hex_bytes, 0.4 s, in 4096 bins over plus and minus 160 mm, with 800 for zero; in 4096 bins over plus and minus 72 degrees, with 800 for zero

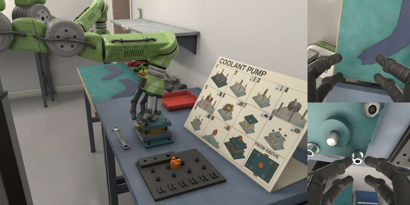R -44 383 793, -31 93 -21, 56 0 -83, 19, tips 18 -17 147, 18 17 146, -18 18 147, -18 -18 146. L -281 310 1434, 0 100 0, 86 0 51, 55, tips 19 35 146, 18 -36 146, -18 -35 147, -18 35 146. Base. Camera 481, 0 38 93, 100 1 0

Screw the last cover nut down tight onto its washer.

801800817800800800DA2800800800800800800800800800800800800800800800800800800910800800800800800800800800800800800800800800800
